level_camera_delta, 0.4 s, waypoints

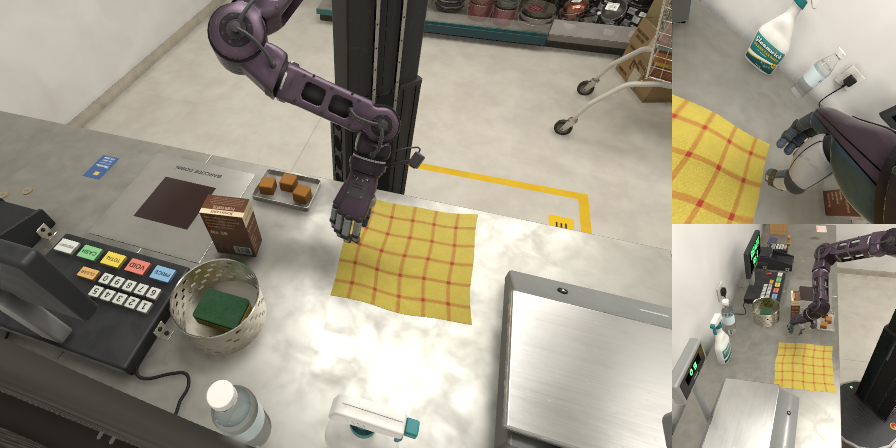R 27 592 455, 0 100 0, -47 0 -88, 28, tips 13 19 104, 18 59 105, 3 59 105, -10 60 102, -23 62 92. Camera 717, -2 78 62, 100 3 0

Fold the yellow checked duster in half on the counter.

R644528564500513500501t500500500i500500500m500500500l500500500
